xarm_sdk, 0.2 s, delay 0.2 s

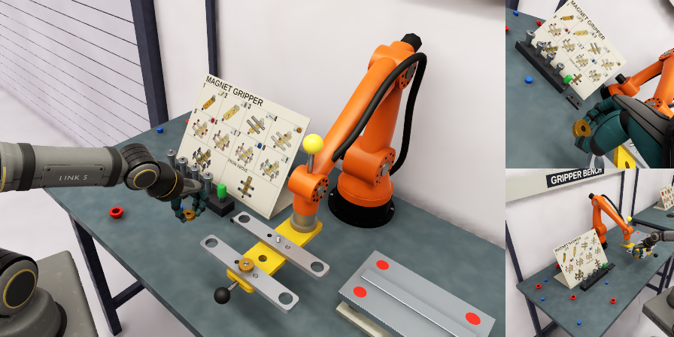R 424 14 187, 0 0 -100, 96 26 0, 21, tips 12 21 104, 19 55 106, 4 53 105. Base. Camera 204 -597 782, 42 68 -60, 86 -52 1
arm.set_servo_cartesian([424.1, 14.5, 187.3, 179.9, -0.1, 105.3])
arm.set_gripper_position(216)
arm.move_thumb(11.7, 21.0, 104.2)
arm.move_index(18.6, 55.2, 105.8)
arm.move_middle(4.2, 52.9, 104.7)
base.move(0.0, 0.0, 0.0)

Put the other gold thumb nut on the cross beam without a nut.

arm.set_servo_cartesian([469.0, -47.3, 213.1, 179.7, 0.1, 119.8])
arm.set_gripper_position(63)
arm.move_thumb(15.5, 34.0, 101.2)
arm.move_index(16.9, 44.0, 102.7)
arm.move_middle(3.4, 51.2, 104.0)
base.move(-0.1, -0.1, 0.0)
